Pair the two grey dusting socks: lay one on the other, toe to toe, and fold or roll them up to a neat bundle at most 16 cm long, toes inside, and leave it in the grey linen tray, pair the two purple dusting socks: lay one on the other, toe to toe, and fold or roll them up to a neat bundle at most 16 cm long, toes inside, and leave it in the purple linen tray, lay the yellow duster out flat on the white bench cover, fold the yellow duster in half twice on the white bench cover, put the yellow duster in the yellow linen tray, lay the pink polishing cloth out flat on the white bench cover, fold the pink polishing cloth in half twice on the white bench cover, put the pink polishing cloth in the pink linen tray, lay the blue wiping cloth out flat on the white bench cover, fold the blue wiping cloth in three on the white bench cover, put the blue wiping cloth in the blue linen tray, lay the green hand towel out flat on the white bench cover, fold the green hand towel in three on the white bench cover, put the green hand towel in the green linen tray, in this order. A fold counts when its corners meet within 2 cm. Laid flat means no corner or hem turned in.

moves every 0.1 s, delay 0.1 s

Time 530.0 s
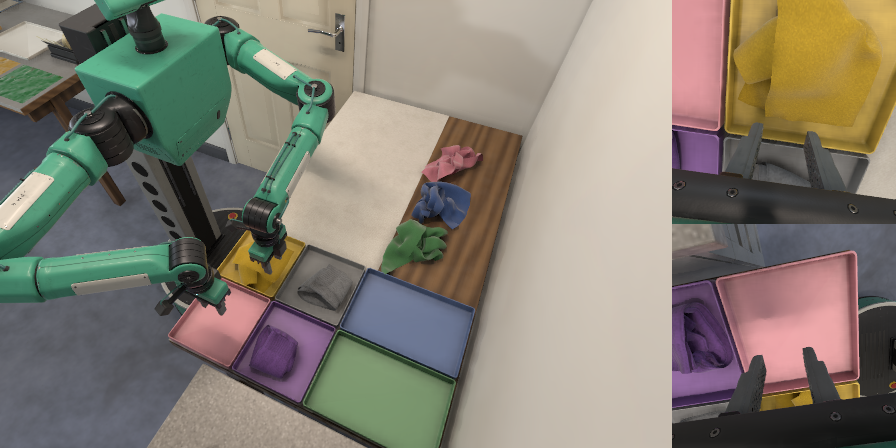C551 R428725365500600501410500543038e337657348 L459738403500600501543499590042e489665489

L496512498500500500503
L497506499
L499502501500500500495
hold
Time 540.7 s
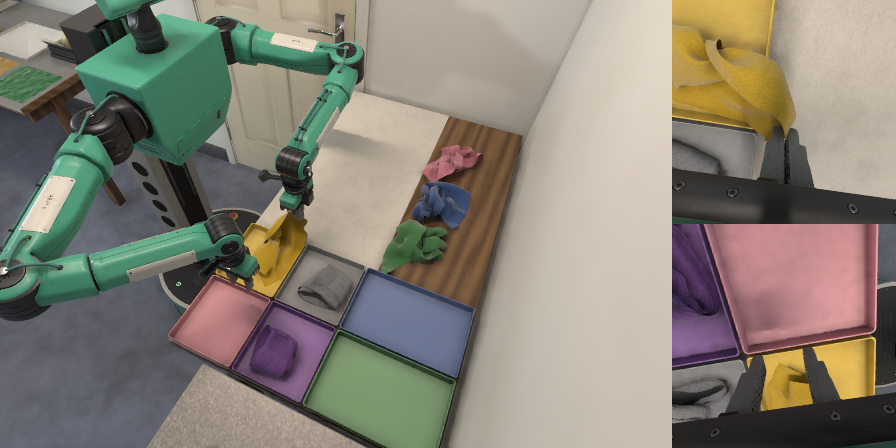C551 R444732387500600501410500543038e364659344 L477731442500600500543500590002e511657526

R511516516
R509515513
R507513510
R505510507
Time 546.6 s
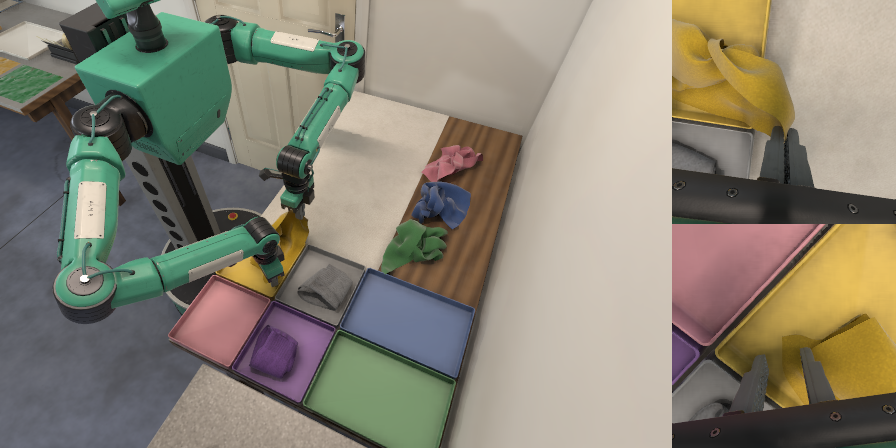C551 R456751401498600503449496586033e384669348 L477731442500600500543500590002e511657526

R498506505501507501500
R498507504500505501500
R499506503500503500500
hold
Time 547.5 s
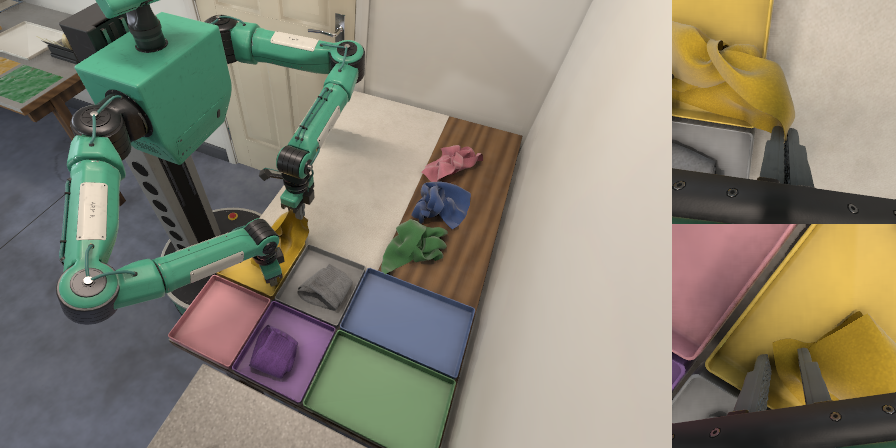C551 R456754402498600505457495590023e384671348 L476731442500600500543500590002e511657526

R497502505502499501493
R497502506
R497502505502500501495
R497502505
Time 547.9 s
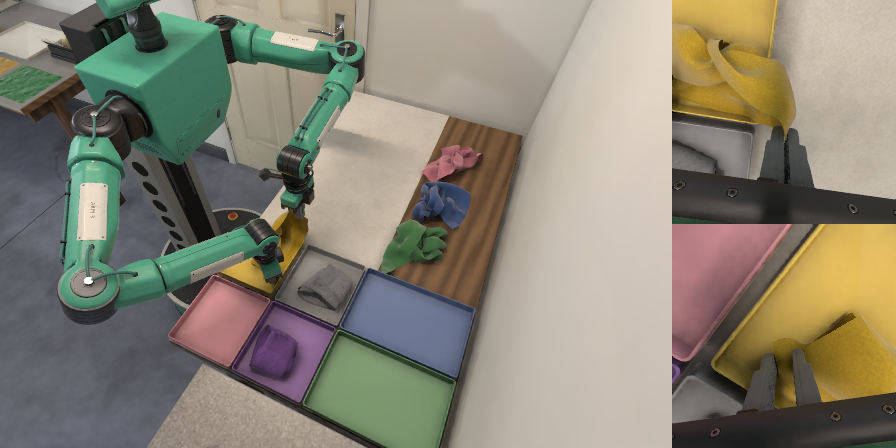C551 R455754403497600506457493590014e384671348 L476731442500600500543500590002e511657526

R498502504503500501495
R497502504503500501500
R498502503503500502496
R497502504503500502500
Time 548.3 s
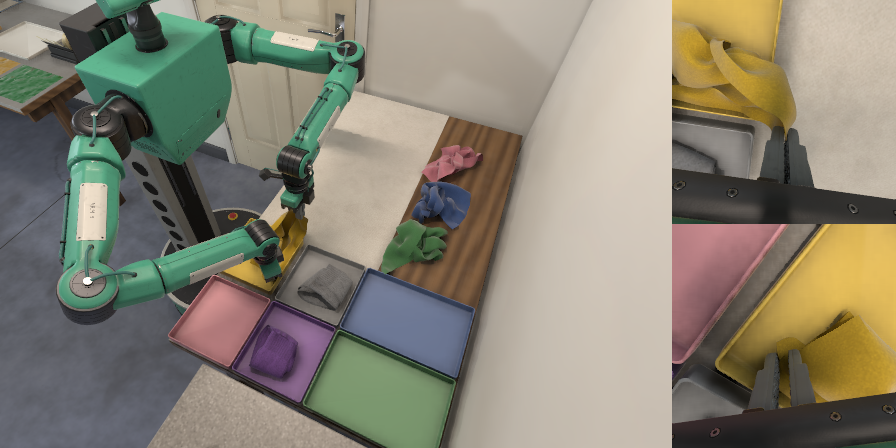C551 R455754404496599510457490590009e384672348 L477731442500600500543500590002e511657526

hold
R498502502501500500500
R498502502501500500495
hold
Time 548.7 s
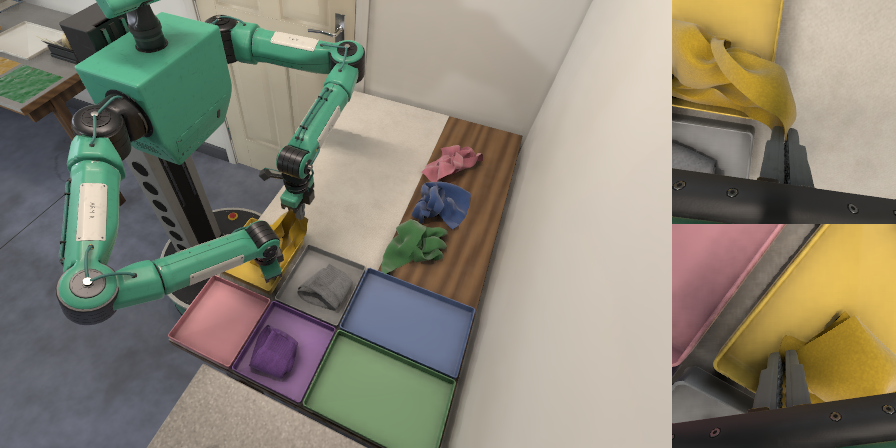C551 R454754405495599512457487589002e384672348 L477731442500600500543500590002e511657526

hold
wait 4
R500503499
R501503497
R502503495
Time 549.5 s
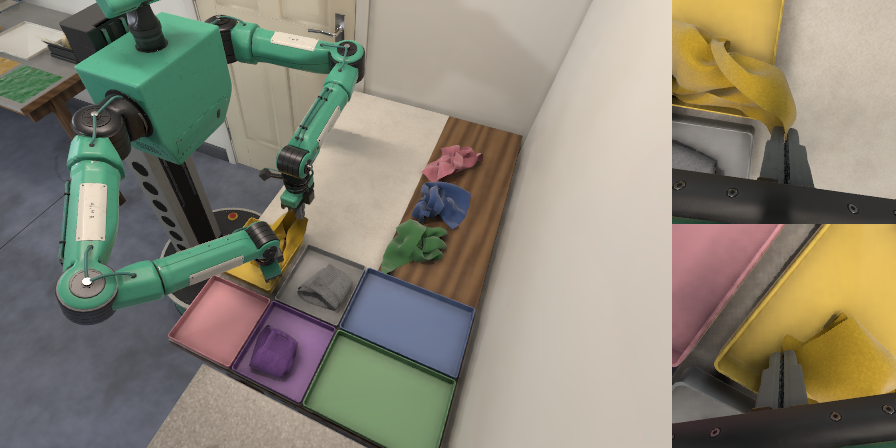C551 R454754405495599513457486589002e383672348 L476731442500600500543500590002e511657526

R503503494
R503503493
R503503494
R503503493
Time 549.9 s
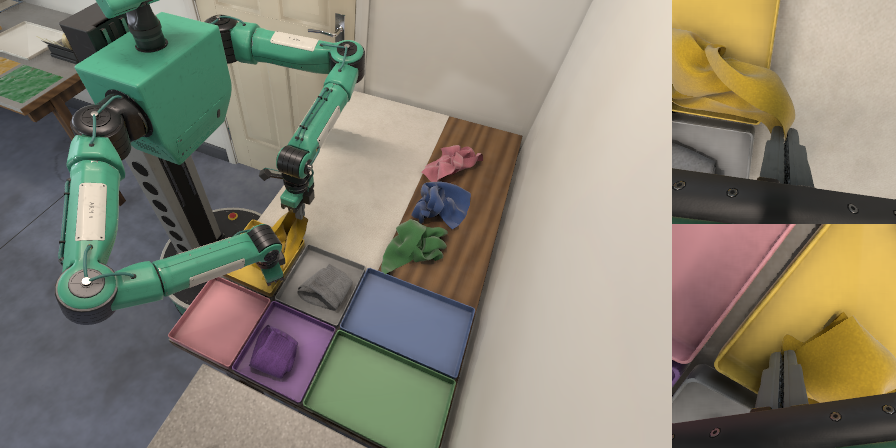C551 R456754402495599513457486589002e383672348 L476731442500600500543500590002e511657526

R502503496
R501503497
hold
hold
hold
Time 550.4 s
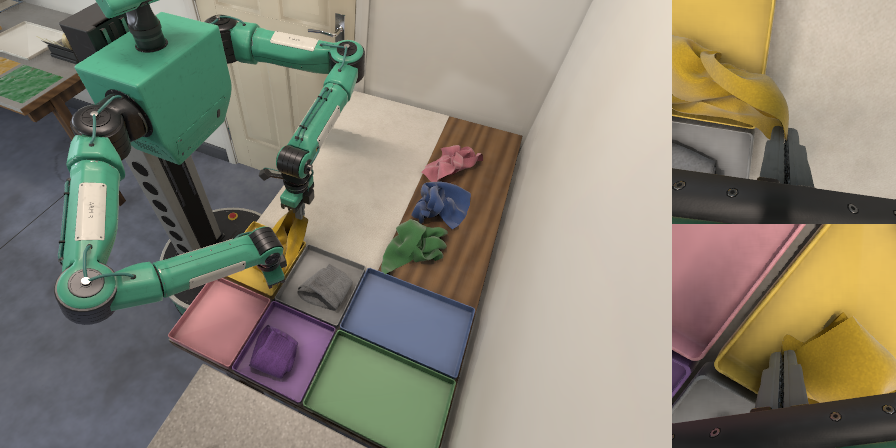C551 R457754401494599513457486589002e383672348 L476731442500600500543500590002e511657526

hold
R500498500499499500500e503496500 L501496503
R500492500499498500500 L501493506
R500486502499496499500 L502489508
R499482503499495499500 L501487510
R499479504498495499500 L502485511
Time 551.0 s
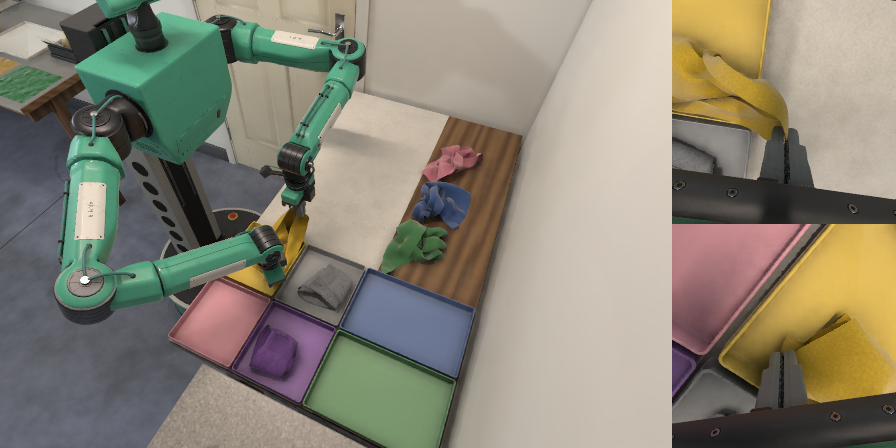C551 R457751400494599512454487588002e384670348 L477729444500600500543500590002e512655528

R499478503498495499500 L503484512
R499475503498494499500 L504482513
R499473503498493499500 L504480514
R501470505498492499500 L505478516
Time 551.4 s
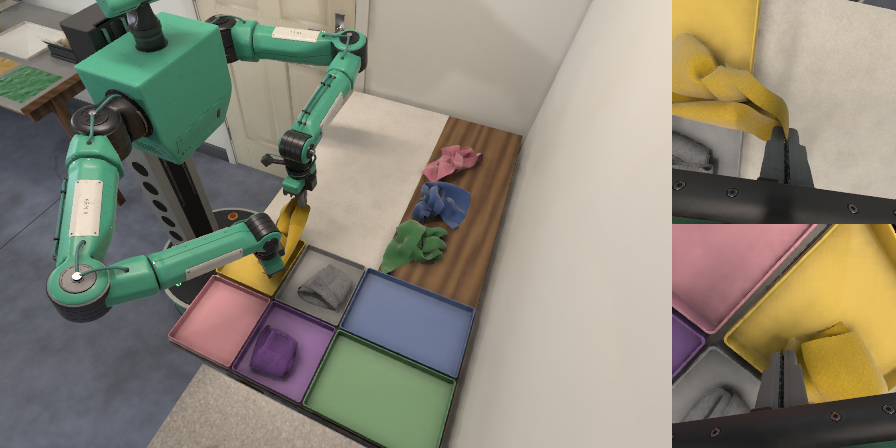C551 R456742401495599509447490584002e383666347 L479722448500600500543500590002e513652533

R502470506498492499500 L506476517501500501500
R502468508499492500500e509485501 L506474518
R502466509499491500500 L505472519501500502500
R502465511499491500500 L505472521501500502500e502486522
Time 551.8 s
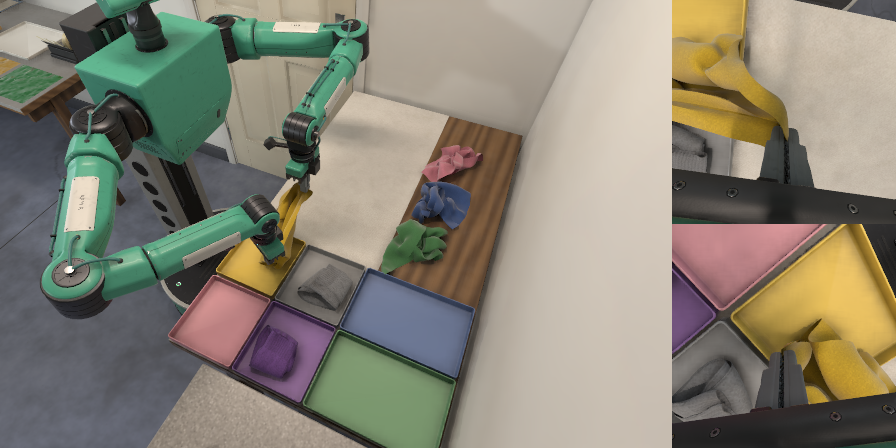C551 R457730404496600507438492578002e384661347 L481713454499600501543500590003e514647541

R503464512500491501500 L507471523502500502500
R504463515500491501500 L508472525502500502500
R505463518500491501500 L508473526502500502500
R506464521500491501500 L508474528502500502490
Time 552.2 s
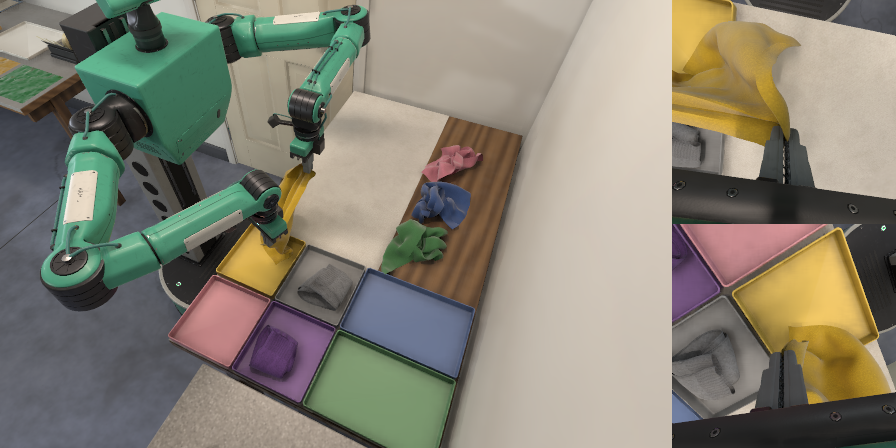C551 R459715409495600506428492569002e389654348 L483701463496600502543500590003e515641550

R506466522500490501500 L507476530502500502500
R505468524500490501500 L505477532502500502500e497490529
R504470526500491502500 L505478534503500502500e496490530
R503473528500492502500e527484513 L504482535503500502500e496494529
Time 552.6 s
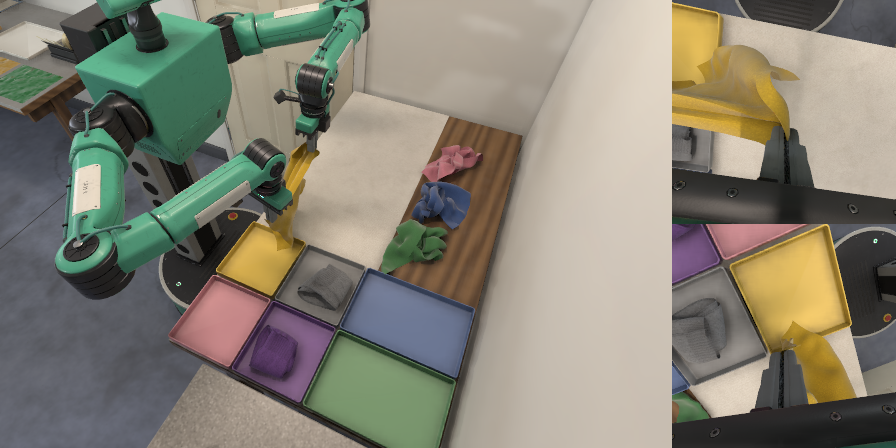C551 R462701418494600506419491558002e398649351 L486691474493600502542501591002e514638562

R503474530501493502500 L503486535504500503500e496497529
R501479532501495503500 L502489535504500503500e496499529
R500483532501497504500 L502491535504501503500e495501529
R500485532501498504500 L501492535504501503500e495502529
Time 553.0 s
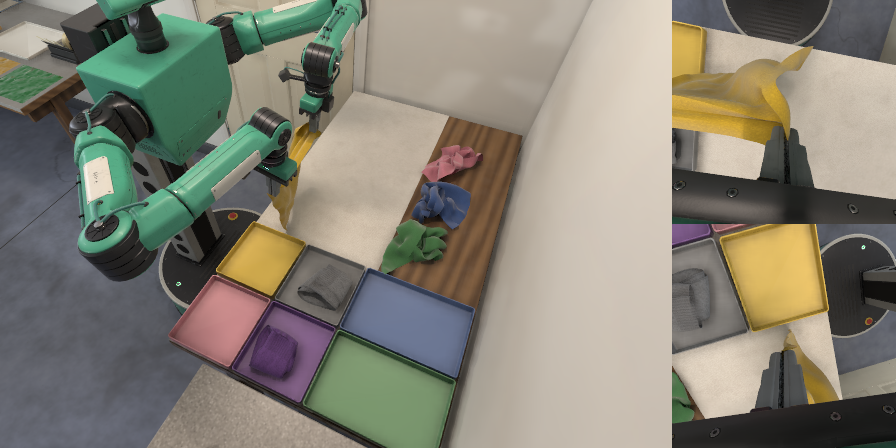C551 R463689433489599507414487549002e411641358 L488684489488599504542501591002e512636579

R499487532502498504500 L500494534504500504500e494503528
R498489532502498504500 L500495533503500503500
R498492531501498503500 L500497532503500503500
R498493530501498503500 L500497530503501503500
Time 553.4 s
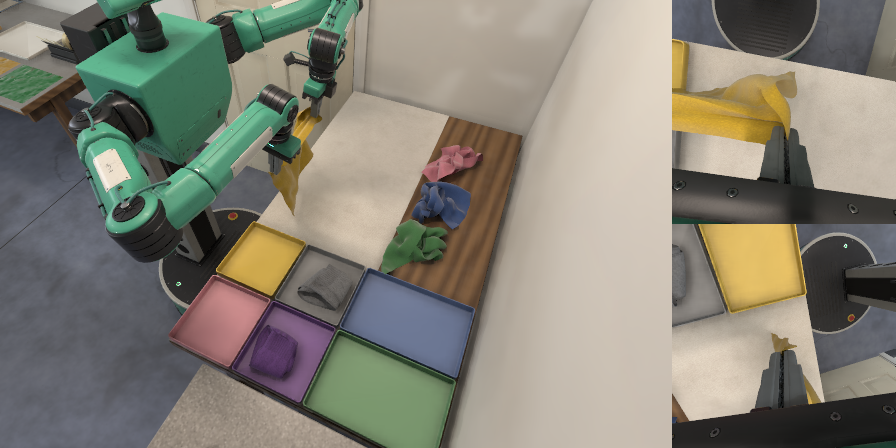C551 R463684446484598509413481545002e422639366 L488682502483598507542501591002e509637591

R497494529501499503500 L499498527503501503500
R498495526501499503500 L499498524503500502500
R498495524501499502500 L498498522502500502500
R499496522501499502500 L498499520502500501500
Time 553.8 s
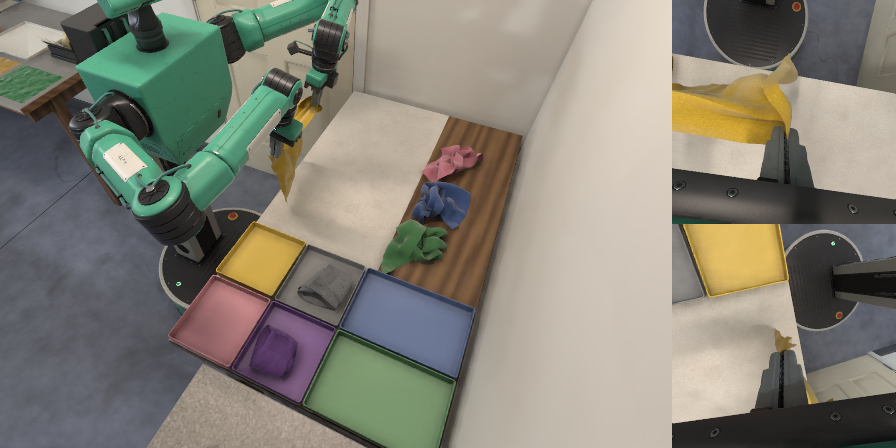C551 R463682457480598510413478543002e428637371 L488681511479597509543501591002e506639598

R499496519501499502500 L498499518502500501500
R499497516501499502500 L499499515502500501500e494500512
R499497512 L499499512
R498498507501500501500 L499499507501500501500
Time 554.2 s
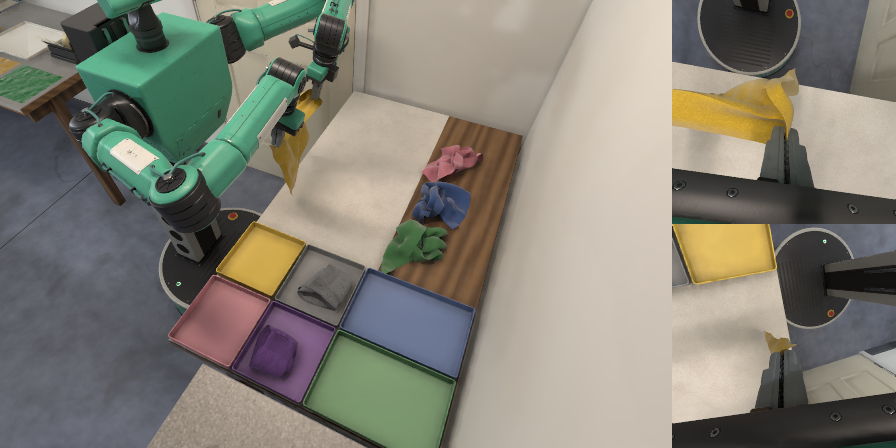C551 R463681465477597511413475542002e434636377 L487681519477597511542500591002e503640605

hold
hold
hold
hold
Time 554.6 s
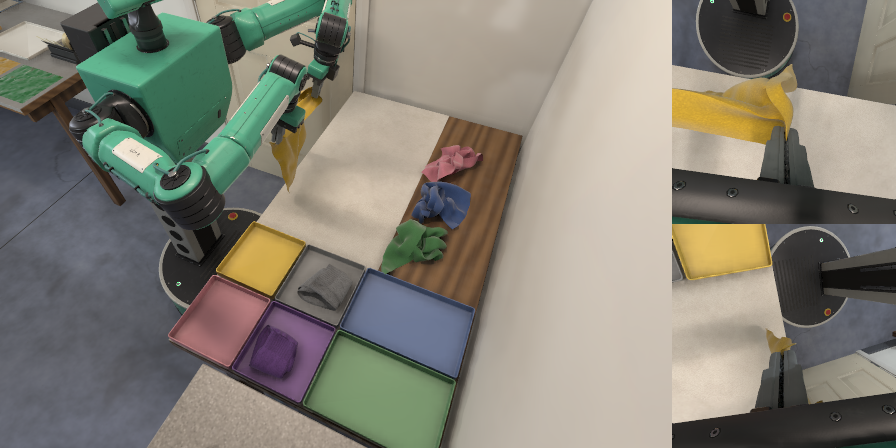C551 R463680467477597511413474541002e435636378 L488681520476596511542500591002e502640606

hold
hold
hold
hold
